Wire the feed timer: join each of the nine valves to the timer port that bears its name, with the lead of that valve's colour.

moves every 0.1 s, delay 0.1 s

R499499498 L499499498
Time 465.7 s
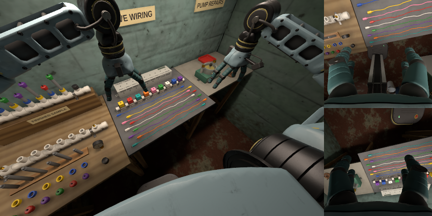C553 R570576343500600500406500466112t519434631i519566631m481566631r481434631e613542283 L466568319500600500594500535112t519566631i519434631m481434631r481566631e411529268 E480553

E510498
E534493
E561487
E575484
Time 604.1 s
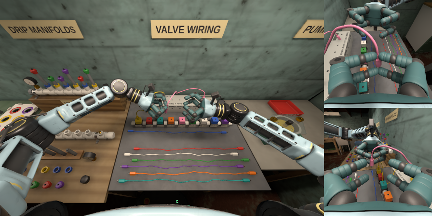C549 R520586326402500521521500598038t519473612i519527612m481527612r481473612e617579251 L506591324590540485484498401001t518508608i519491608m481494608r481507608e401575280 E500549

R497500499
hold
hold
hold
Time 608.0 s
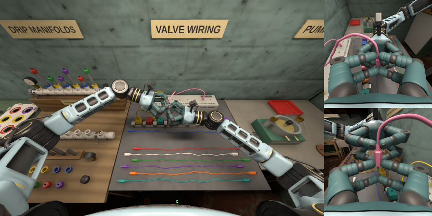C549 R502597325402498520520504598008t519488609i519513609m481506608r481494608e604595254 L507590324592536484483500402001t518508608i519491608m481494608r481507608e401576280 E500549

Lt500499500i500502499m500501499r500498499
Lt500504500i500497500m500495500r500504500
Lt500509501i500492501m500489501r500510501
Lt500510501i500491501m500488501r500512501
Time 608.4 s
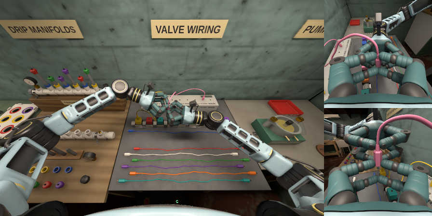C549 R502597325402498520520504598007t519489608i519512608m481506608r481494608e604595254 L507590324592536484483500402007t518512608i519488608m481490608r481509608e401576280 E500549

Rt500502499 Lr500510501
Rt500502499m500497498r500503498
Rt500503499i500497498m500496498r500504498
Ri500496498 Lm500499500
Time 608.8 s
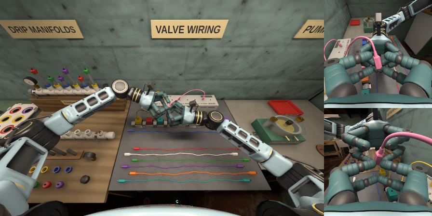C549 R502597325402498520520504598005t519490608i519511608m481506608r481494608e604595254 L507590324592536484483500402021t518519609i519481609m481482609r481519609e401576280 E500549

Ri500495497m500495497r500505497
Rt500504498i500494496m500494496r500506496 L500500498
Ri500493496m500493496r500507496
Ri500493495m500493495r500507495
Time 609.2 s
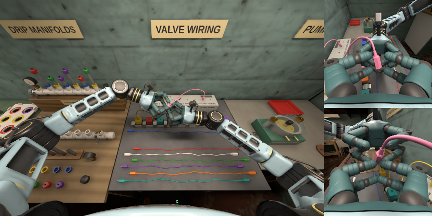C549 R502597325402498520520504598004t519491608i519510608m481506608r481494608e604595254 L507590324592536484483500402021t518519609i519481609m481481609r481519609e401576280 E500549

Rt500504498i500492495m500492495r500508495
Rt500505497i500491494m500491494r500508494
Rt500506496r500509494 L500500499500500501500
Ri500490493m500490493r500510493 L500499499500499504500
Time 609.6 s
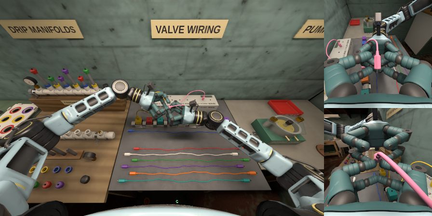C549 R502597325402498520520504598003t519491608i519510608m481505608r481495608e604595254 L507590324592536484483500402021t518519609i519481609m481481609r481519609e401576280 E500549

L499499499500496508500
Rt500507495i500489492m500489492r500511492 L498499498499494513500
L497499498499492517500
Rt500508494i500488490m500488490r500512490 L496499498498491520500
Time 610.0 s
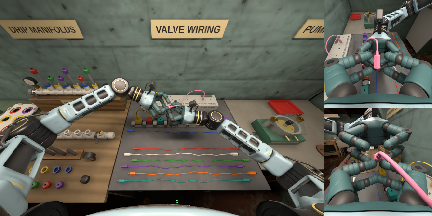C549 R502597325402498520520504598003t519491608i519510609m481505608r481495609e604595254 L507590324588546488488497401021t518519609i519481609m481481609r481519609e400571281 E500549

L496499498498490521500
Rt500509493i500487489m500487489r500513489 L496499498499490522500
L497498498499490522500
Ri500486488m500486488r500514488 L497498498499489522500e509467512
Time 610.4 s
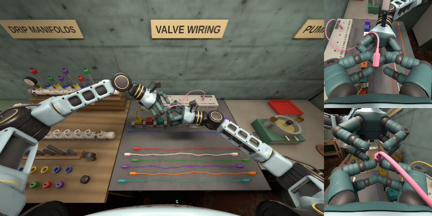C549 R502597325402498520520504598003t519491608i519510609m481505608r481495608e604595254 L505591324575566496500494400021t518519609i519481609m481481609r481519609e400562284 E500549

L497499498498489522500
Rt500510492i500485487m500486487r500515487 L496499499498489522500
L497499499498490522500
Rt500511491i500484486m500485486r500516486 L497500499499490522500
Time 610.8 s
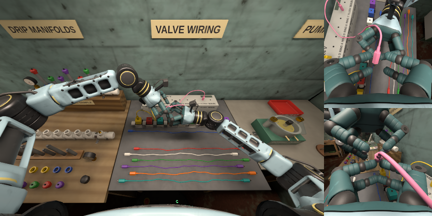C549 R502597325402498520520504598003t519491608i519510609m481505608r481495608e604595254 L504591324558582502514493401021t518519609i519481609m481481609r481519609e404553288 E500549

L497502498499490522500
Ri500483485m500484485r500516485 L497502498499490522500
Rt500512490i500482484m500483484r500517484 L497502497499490520500
L497502498499492517500
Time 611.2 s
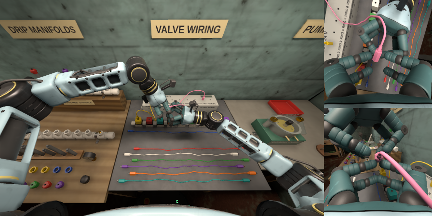C549 R502597325402498520520504598003t519491608i519510609m481505608r481495608e604595254 L503592324536593506526496403021t518519609i519481609m481481609r481519609e412546292 E500549

Ri500481483m500483483r500517483 L498501498499494512500
Rt500513489i500481481m500482482r500518482 L498500498500497507500
hold
Ri500479479m500482481r500519481
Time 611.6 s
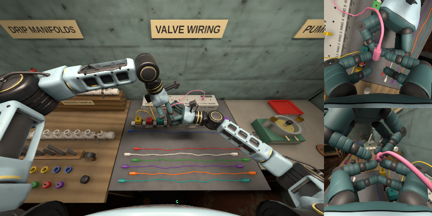C549 R502597325402498520520504598003t519492607i519511610m481504608r481495608e604595254 L502593323526596507531498405021t518519609i519481609m481481609r481519609e416543293 E500549

hold
Rt500512490i500478477m500481480r500519480
L500500499
Rt500512489i500477474m500480478r500520478
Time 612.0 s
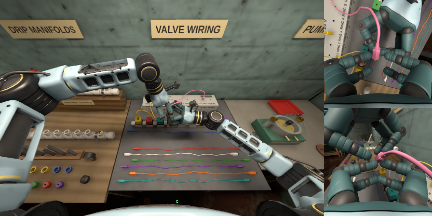C549 R502597325402498520520504598002t519493607i519511611m481504608r481495608e604595254 L502593323525597507531498405021t518519609i519481609m481481609r481519609e416543293 E500549

L501500499
L501501499
Rt500513490i500476473m500479477r500521477
Rt500513490i500476471m500479476r500521476
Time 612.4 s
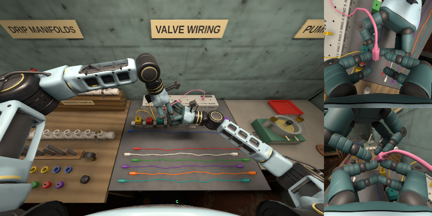C549 R502597325402498520520504598002t519493606i519511611m481504608r481495608e604595254 L502593323525596507531498405021t518519609i519481609m481481609r481519609e416543293 E500549

hold
Ri500475470m500479475r500522475
Rt500513489i500475469m500478474r500522474
Lt500501500
Rt500514489i500475467m500478473r500522473
L500499499
L501498500499500501500
L502496501499501503500
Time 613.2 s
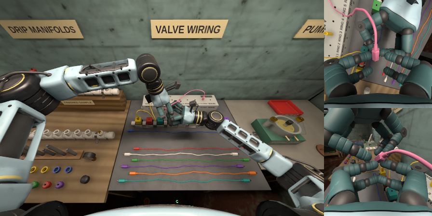C549 R502597325402498520520504598002t519493606i519511611m481504608r481495608e604595254 L502593324525597506531498405022t518519609i519481609m481481609r481519609e417543294 E500549

L504495501499501504500
L505495502499501505500
L505495502499501505500
L505496503499501505500
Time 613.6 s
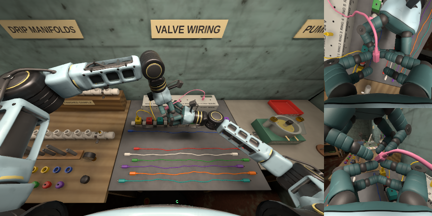C549 R502597325402498520520504598002t519493606i519511611m481504608r481495608e604595254 L504591324520598505530498405022t518519609i519481609m481481609r481519609e421542295 E500549

L505497503499502505500
L504498502
Rt500513490i500475466 L503498501500501503500
hold
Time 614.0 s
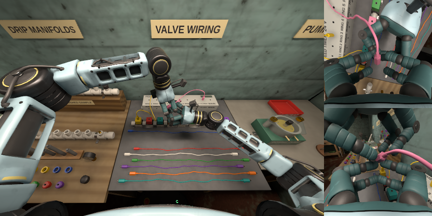C549 R502597325402498520520504598002t519493606i519511611m481504608r481495608e604595254 L505591325516599503528499404022t518519609i519481609m481481609r481519609e425541296 E500549

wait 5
L499499499
Ri500475465
hold
hold
Lt500495500i500505500m500505500r500495500
hold
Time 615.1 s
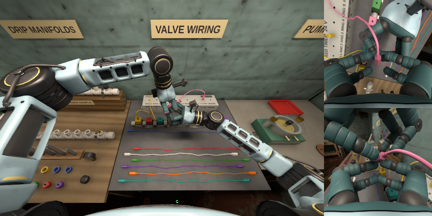C549 R502597325402498520520504598002t519493606i519511611m481504608r481495608e604595254 L505591326515599504528499404022t518519609i519481609m481481609r481519609e426540296 E500549

Lt500495500i500505500m500505500r500495500
Lt500495500i500505500m500505500r500495500
Rt500513491i500475464 Lt500495500i500505500m500505500r500495500
Lt500495500i500505500m500505500r500495500
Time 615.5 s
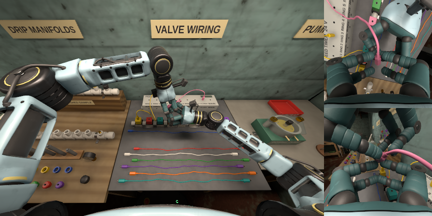C549 R502597325402498520520504598002t519493606i519511611m481504608r481495608e604595254 L505591326515599504528499404009t518513609i519487609m481487609r481513609e426540296 E500549

Lt500495500i500505500m500505500r500495500
Lt500495500i500505500m500505500r500495500
Lt500501500i500501500m500505500r500495500
Lt500501499i500500499m500505500r500495500
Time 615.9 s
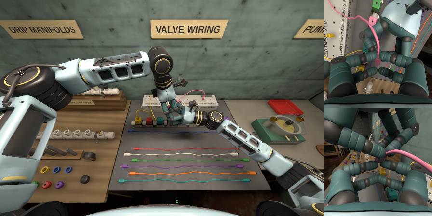C549 R502597325402498520520504598002t519493606i519511611m481504608r481495608e604595254 L505590326515599504528499404001t518508610i519491610m481493609r481508609e426540296 E500549

Lm500505500r500495500
Lm500506499r500494499
Lm500504498r500495498
Lt500497498i500505497m500506495r500494495
Lm500506494
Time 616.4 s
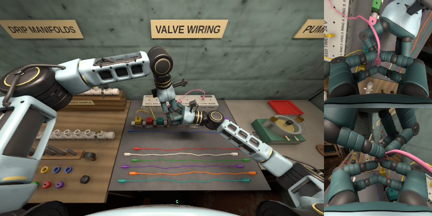C549 R502597325402498520520504598002t519493606i519511611m481504608r481495608e604595254 L505591326515599504528499404001t518509609i519492609m481495611r481506611e426540296 E500549

Rt500513491i500476463
L499499499
hold
hold
hold
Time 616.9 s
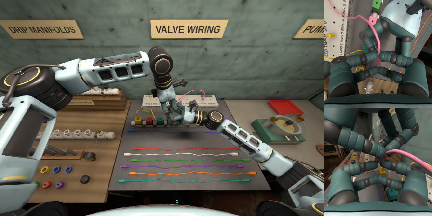C549 R502597325402498520520504598002t519493606i519511611m481504608r481495608e604595254 L505590326515599504528499404001t518509609i519492609m481495610r481506610e426540296 E500549

Rt500508495i500482481m500485486r500515486
Rt500501500i500498499m500498499r500502499
Rt500498500i500502500m500502500r500498500
Rt500496500i500504500m500504500r500496500
Rt500490500i500510499m500511499r500489499
